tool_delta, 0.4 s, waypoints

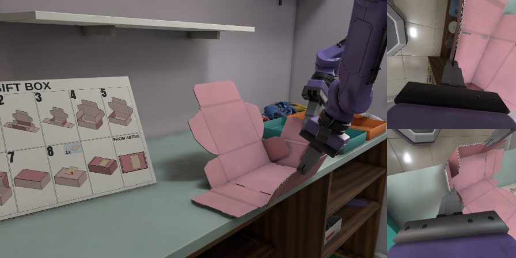R 356 235 1096, -34 85 -40, -56 -52 -65, 2. L 280 299 860, -32 91 27, -69 -42 59, 2. Base. Camera 1166, 1 23 97, 100 -2 0

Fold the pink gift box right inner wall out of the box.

R500490503473499501499 L501501500500500501498 B500500500
